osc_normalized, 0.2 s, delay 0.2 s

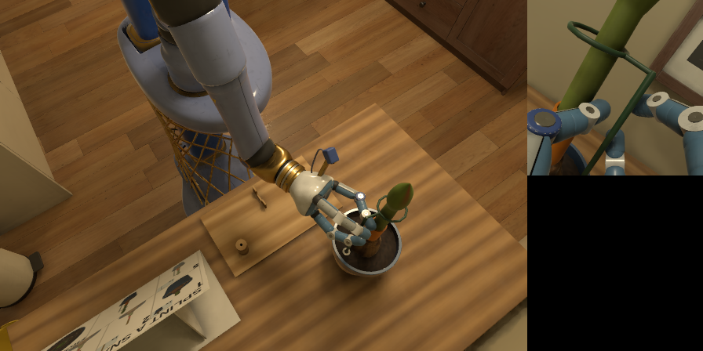R 637 23 245, 97 24 1, 24 -97 1, 23, tips 0 -13 146, 19 11 147, -20 11 147. Base. Camera 700 -198 843, -38 21 -90, 58 82 -5

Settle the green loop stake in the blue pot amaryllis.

[-0.016, -0.017, -0.002, 0.000, 0.000, 0.000, 0.67, 0.000, 0.000, 0.000, 0.000, 0.000, 0.000, 0.000, 0.000, 0.000, 0.000, 0.000, 0.000]
